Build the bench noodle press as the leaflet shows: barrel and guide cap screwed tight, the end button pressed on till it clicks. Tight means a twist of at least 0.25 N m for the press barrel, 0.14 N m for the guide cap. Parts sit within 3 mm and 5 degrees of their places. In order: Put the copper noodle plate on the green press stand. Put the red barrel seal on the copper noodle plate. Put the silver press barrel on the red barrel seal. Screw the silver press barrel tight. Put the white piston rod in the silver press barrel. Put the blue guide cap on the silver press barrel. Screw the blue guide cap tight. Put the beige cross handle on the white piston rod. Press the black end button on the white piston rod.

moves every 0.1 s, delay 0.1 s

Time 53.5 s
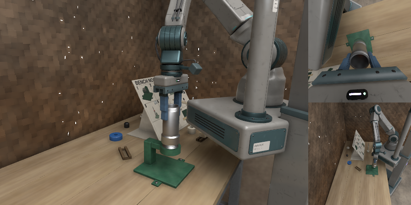C514 R512547408500600499424500435051e540427465

R501500499501556500500
R501500499501556500500e508487475
R501500499501556500500
R501500500501556500500
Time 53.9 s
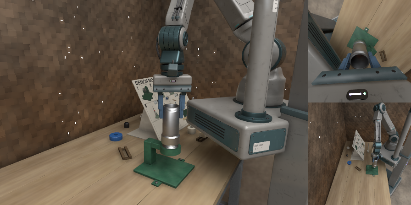C514 R512548408500600499400500508051e544420455

R501500500501556500500
R501500500501557500500
R501500500501556500500
R501500500501556500500
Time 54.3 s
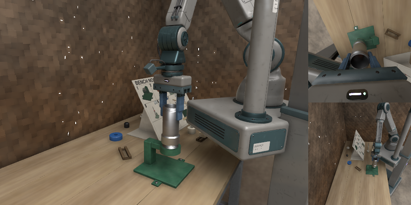C514 R512548408500600499436500576051e547416445

R501500500501556500500
R501500500501557500500
R501500500501556500500
R501500500501556500500
